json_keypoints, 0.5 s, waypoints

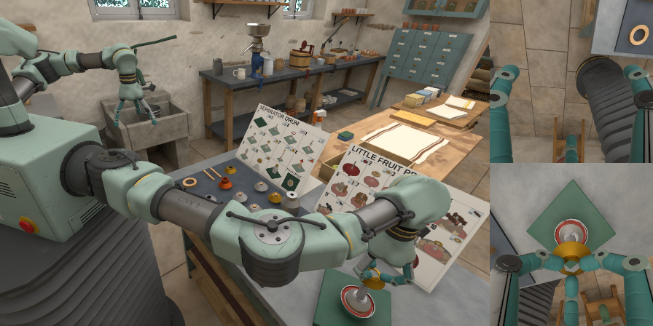R 118 -803 1033, 1 0 -100, -99 -13 -1, 22, tips 0 -19 132, 17 10 132, -16 10 132. L 496 90 1125, 0 0 -100, 0 -100 0, 142, tips 0 82 147, 71 -41 147, -71 -41 147. Base. Camera -293 -593 1550, 81 22 -55, 28 -96 4
{"right": {"points": [117.2, -803.1, 1152.6, 139.4, -800.7, 1032.8, 97.5, -806.0, 1032.3], "thumb": [0.0, -18.8, 132.2], "index": [16.8, 10.2, 131.6], "middle": [-16.2, 9.7, 131.6]}, "left": {"points": [496.3, 90.0, 1245.1, 496.1, 9.2, 1125.0, 496.0, 171.3, 1125.3], "thumb": [0.0, 82.0, 146.6], "index": [71.1, -41.0, 146.5], "middle": [-71.1, -41.0, 146.5]}, "base": [0.0, 0.0, 0.000]}

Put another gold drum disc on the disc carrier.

{"right": {"points": [119.5, -803.1, 1091.1, 134.5, -801.6, 971.3, 106.9, -804.8, 971.0], "thumb": [0.0, -11.5, 127.7], "index": [7.3, 4.2, 125.1], "middle": [-6.7, 4.6, 125.6]}, "left": {"points": [496.3, 90.0, 1245.0, 496.3, 9.2, 1124.8, 496.1, 171.3, 1125.2]}, "base": [-0.1, -0.1, 0.000]}
